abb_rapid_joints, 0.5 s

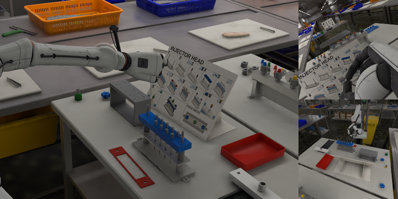R joints 4 3 102 6 9 58, 789 9 1156, 67 53 -51, 63 -78 2, 0, tips 25 51 154, 27 76 157, 9 63 91, -14 59 82, -31 59 74. Torso joints 401. Base. Camera -304 -1089 1811, 62 63 -46, 72 -69 4
MoveAbsJ [3.9,3.0,102.4,6.1,9.3,57.8], vmax, fine, tool0;
g_MoveTo 0.0;
Set_thumb [24.7,50.9,154.4];
Set_index [26.7,76.5,156.9];
Set_middle [9.2,63.2,91.2];
Set_ring [-14.4,59.3,81.8];
Set_little [-30.8,58.6,74.0];
Set_torso [401.2];
Set_base [0.0,0.0,0.0];

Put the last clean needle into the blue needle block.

MoveAbsJ [4.3,-0.6,110.7,15.3,-5.2,64.9], vmax, fine, tool0;
g_MoveTo 0.4;
Set_thumb [25.0,54.5,152.8];
Set_index [27.3,72.6,155.0];
Set_middle [9.2,62.9,91.3];
Set_ring [-14.7,59.0,82.0];
Set_little [-30.1,58.2,74.3];
Set_base [0.2,0.0,0.0];
